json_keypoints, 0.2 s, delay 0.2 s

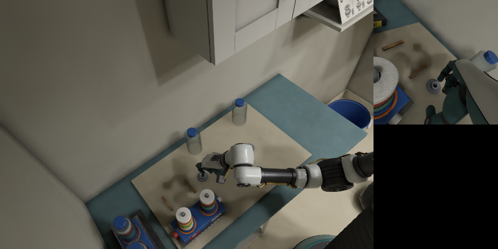R 585 -354 946, 9 12 -99, 77 -63 -1, 34, tips 15 13 111, 15 81 113, 6 44 74, -10 40 66, -21 39 59. Base. Camera 602 147 1965, 4 -60 -80, -99 9 -12
{"arm": {"points": [574.6, -368.0, 1064.8, 564.3, -336.6, 946.3, 606.0, -370.7, 945.9], "thumb": [15.2, 13.2, 111.0], "index": [15.0, 80.6, 112.8], "middle": [6.1, 43.7, 74.0], "ring": [-10.0, 40.2, 65.8], "little": [-21.5, 38.8, 59.2]}, "base": [0.0, 0.0, 0.000]}

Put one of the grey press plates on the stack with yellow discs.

{"arm": {"points": [600.6, -412.1, 1011.7, 595.0, -381.2, 893.5, 632.1, -409.6, 893.5], "thumb": [15.3, 18.4, 109.5], "index": [16.0, 76.4, 112.9], "middle": [6.1, 43.6, 70.9], "ring": [-10.0, 40.2, 62.8], "little": [-20.5, 38.8, 56.2]}, "base": [-0.1, 0.0, 0.000]}
